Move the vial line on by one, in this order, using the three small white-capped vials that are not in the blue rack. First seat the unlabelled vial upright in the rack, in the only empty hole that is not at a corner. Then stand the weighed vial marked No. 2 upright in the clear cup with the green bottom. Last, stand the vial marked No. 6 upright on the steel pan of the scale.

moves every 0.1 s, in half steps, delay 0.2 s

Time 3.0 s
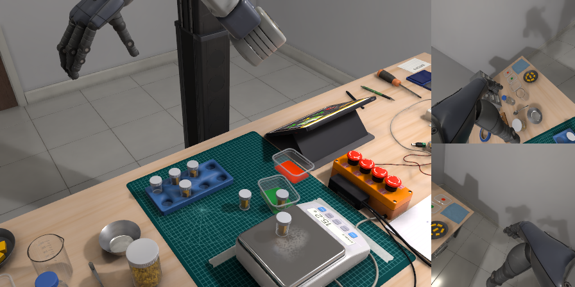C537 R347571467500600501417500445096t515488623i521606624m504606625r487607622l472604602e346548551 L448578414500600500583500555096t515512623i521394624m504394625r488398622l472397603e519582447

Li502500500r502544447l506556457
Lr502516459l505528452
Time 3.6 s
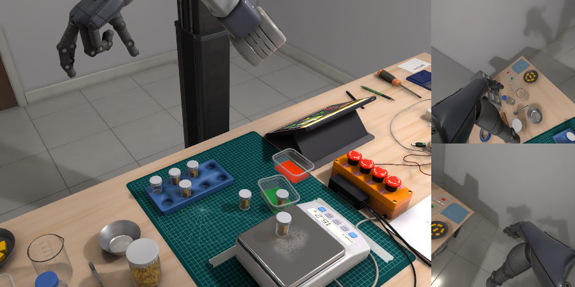C537 R347571467500600501417500445096t515488623i521606624m504606625r487607622l472604602e346548551 L448577414500600500583500555096t515512623i524395624m506394625r490461570l479461562e519582447

L528526499497484501500t500489501i500514501m500512500
L544542499497474501500t500487500i500511500m500512500r500500499e524528568
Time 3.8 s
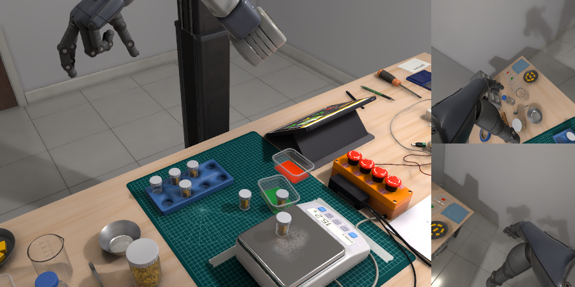C537 R347571466500600501417500445096t515488623i521606624m504606625r487607622l472604602e346548551 L450579414500600501582500557093t515508624i524402626m506398625r490460567l479461560e520583449

L557556497499466502500t500488500i500511500m500512500e520536589
L567564494497464501500t500487500i500511500m500512500
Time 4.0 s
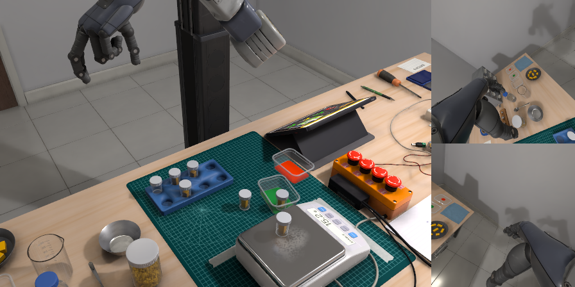C537 R347571466500600501417500445096t515488623i521606624m504606625r487607622l472604602e346548551 L454584413500600500576500565077t515500624i524410626m506406625r490459566l479461560e522587457

L570570493497464501500t500488500i500509500m500512500
L572574494497464501500t500495500m500505500
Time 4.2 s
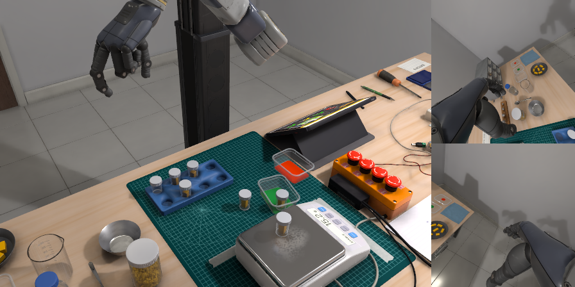C537 R347570467500600501417500445096t515488623i521606624m504606625r487607622l472604602e346548551 L461591412499600499566501575061t515492624i524417626m506414625r490460566l479461560e522593468

L574574495498464499500t500497500m500505500
L574572498498464499500t500499500i500502500m500502500e418550592
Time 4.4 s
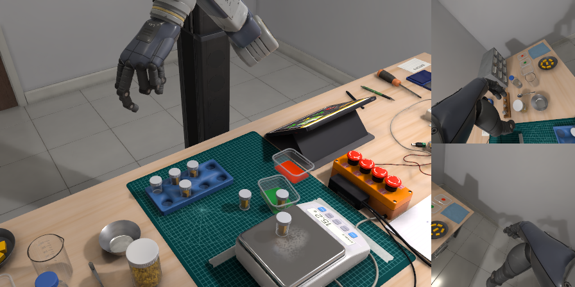C537 R347570467500600501417500445096t515488623i521606624m504606625r487607622l472604602e346548551 L469599411498600498555503583050t515486624i524422626m506420625r490460566l479461560e517600481

L577570501498466499500t500487499i499507499m500507499r500500498l500500498e401546580
L572564506498468499500t500497500i500502500m500502500r500501500l501500500e402534562
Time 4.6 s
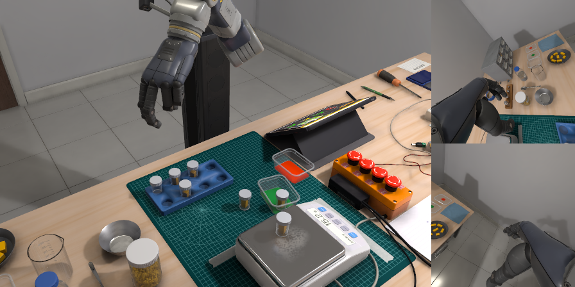C537 R347570467500600501417500445096t515488623i521606624m504606625r487607622l472604602e346548551 L477608411499600497543503590049t515486624i524422626m506422625r490460566l479461560e508606492

L566556509498470499500t499500500i500499500m501500500e438514555
L568556513498468499500t500505500m500498500r500500501l500500501e491490566
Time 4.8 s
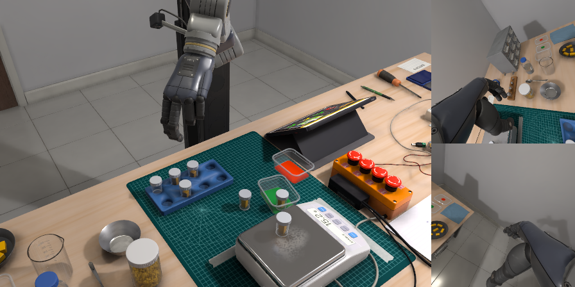C537 R347571467500600501417500445096t515488623i521606624m504606625r487607622l472604602e346548551 L485615411499600496532504595038t515479624i523427625m506425625r490460565l479461559e497609499

L577562517497466501500t500503500e511478575
L582564525499468502500e505476569
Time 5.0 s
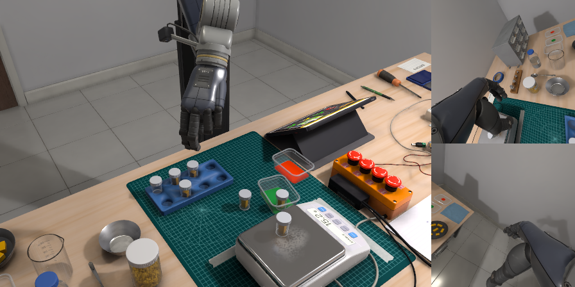C537 R347571466500600501417500445096t515488623i521606624m504606625r487607622l472604602e346548551 L492621411500600496520504598044t515482624i524424625m506423625r490460566l479461559e495609506

L581562531499474502500e502478558
L580560533500484500500
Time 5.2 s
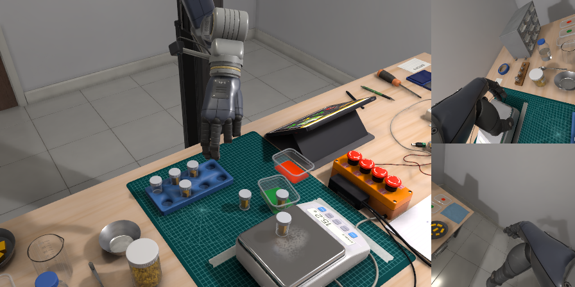C537 R347570467500600501417500445096t515488623i521606624m504606625r487607622l472604602e346547551 L501629414500600495508505600045t515483624i524423625m506423625r490460566l479461560e495606514

L580558537
L581556540
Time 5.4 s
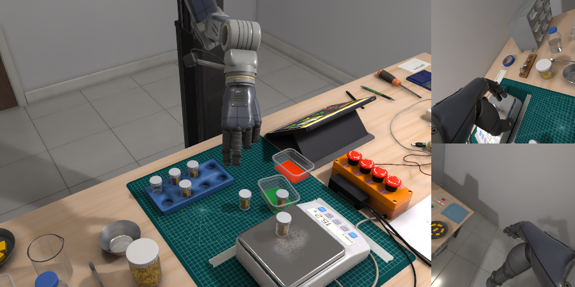C537 R347571467500600501417500445096t515488623i521606624m504606625r487607622l472604602e346548551 L510635417500600495501505600045t515483624i524423625m506423625r490460566l478461560e496604519

L580558542
L576562540
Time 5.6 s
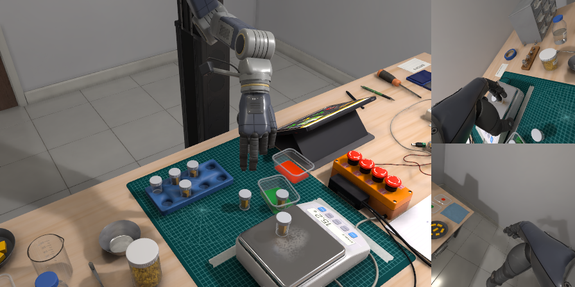C537 R347571467500600501417500445096t515488623i521606624m504606625r487607622l472604602e346548551 L519642422500600495501505600045t515483624i524423625m506423625r490460566l478461560e497601523

L573568538
L561572531
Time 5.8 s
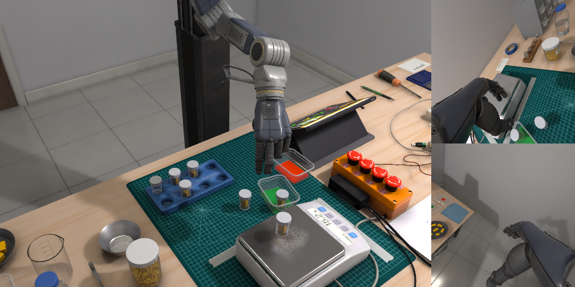C537 R347570467500600501417500445096t515488623i521606624m504606625r487607622l472604602e346548551 L527649426500600495501505600045t515483624i524423625m506423625r490460566l478461560e499600525

L546570525
L528562515
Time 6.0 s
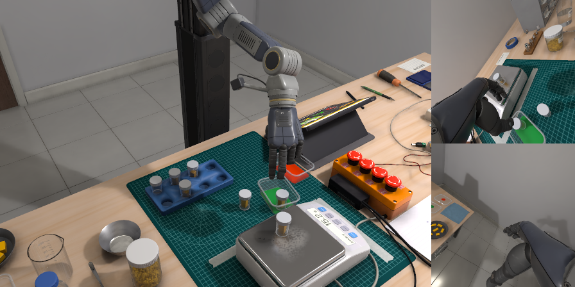C537 R347570467500600500417500445096t515488623i521606624m504606625r487607622l472604602e346548551 L534657430500600495501505600045t515483624i524423625m506423625r490460566l478461560e500599525

L516548509
L506530506
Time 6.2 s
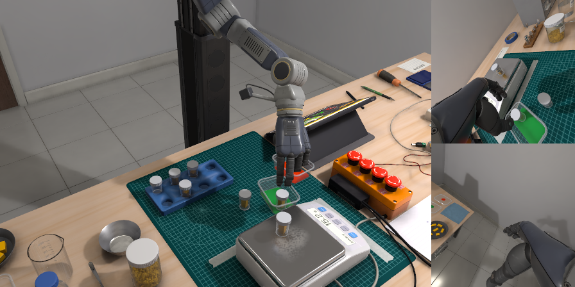C537 R347570467500600501417500445096t515488623i521606624m504606625r487607622l472604602e346548551 L538664431500600495501505600045t515483624i524423625m506423625r490460566l478461560e500600524

L503512504
hold
